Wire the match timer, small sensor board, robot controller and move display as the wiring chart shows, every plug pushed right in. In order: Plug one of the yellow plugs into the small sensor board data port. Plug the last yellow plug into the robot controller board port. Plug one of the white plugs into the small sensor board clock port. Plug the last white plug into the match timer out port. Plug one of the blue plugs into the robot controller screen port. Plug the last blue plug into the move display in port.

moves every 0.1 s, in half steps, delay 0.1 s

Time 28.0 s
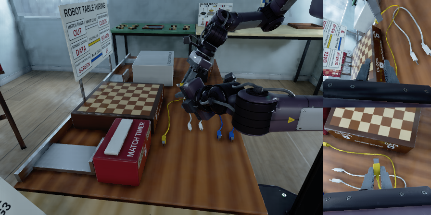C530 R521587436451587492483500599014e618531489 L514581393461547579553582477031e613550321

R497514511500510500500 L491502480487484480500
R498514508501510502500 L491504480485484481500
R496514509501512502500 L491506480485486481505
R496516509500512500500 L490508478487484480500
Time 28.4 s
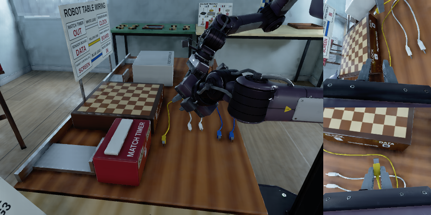C530 R520591438450586496491500600014e619532489 L511582389461561569568570476026e612550322

R495516507500510500500 L489508479487484480500
R495514507500510500500 L490508481484486479500
R495514507500510500500 L490510481484486479500
R492514507501508502500 L488510482487484480500
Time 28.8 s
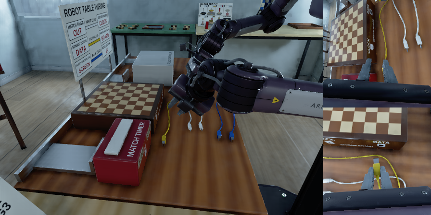C530 R518595440450587500500500600014e619532488 L508584385465575556580555478026e606550324

R489514506501508502500 L486510483487484480500
R486514503500508500500 L486512483484486479500e457496530
R484514504500508500500 L486512483484486479500
R484514504500508500500 L485514481487484480500
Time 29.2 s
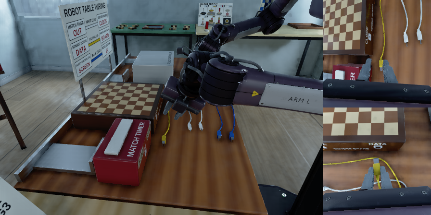C530 R515598442450587503506500600014e617534486 L505587381471585544590539483026e598550329

R486514503501508502500 L485514481487484480500
R487514500501508502500 L489512483486486483500
R486512499500506500500 L489510488487488484500e467488536
R488510499500504500500 L492508489491490487500
